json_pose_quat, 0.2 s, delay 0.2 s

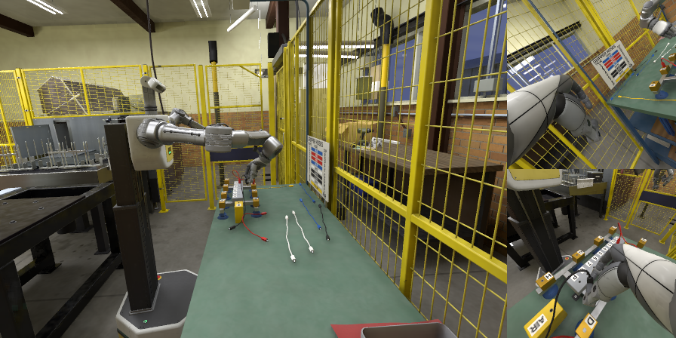R 524 -229 1011, -43 -21 -88, -25 96 -11, 1, tips 18 39 122, 19 63 124, 7 49 68, -12 47 60. L 579 472 1112, 37 -31 -88, -67 56 -48, 12, tips 16 -30 123, 18 -71 124, 7 -47 80, -11 -44 71. Base. Camera 342 -1488 1369, 17 96 -22, 98 -18 -4
{"right": {"position": [0.524, -0.229, 1.011], "rotation": [0.232, 0.110, -0.963, 0.084], "gripper": 0.001, "thumb": [0.018, 0.039, 0.122], "index": [0.019, 0.063, 0.124], "middle": [0.007, 0.049, 0.068], "ring": [-0.012, 0.047, 0.060]}, "left": {"position": [0.579, 0.472, 1.112], "rotation": [0.103, -0.409, 0.878, -0.226], "gripper": 0.012, "thumb": [0.016, -0.030, 0.123], "index": [0.018, -0.071, 0.124], "middle": [0.007, -0.047, 0.080], "ring": [-0.011, -0.044, 0.071]}, "base": [0.000, 0.000, 0.000]}

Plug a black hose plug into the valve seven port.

{"right": {"position": [0.495, -0.155, 1.000], "rotation": [0.289, 0.210, -0.931, 0.072], "gripper": 0.000, "thumb": [0.018, 0.045, 0.120], "index": [0.019, 0.058, 0.122], "middle": [0.007, 0.048, 0.068]}, "left": {"thumb": [0.016, -0.031, 0.122]}}
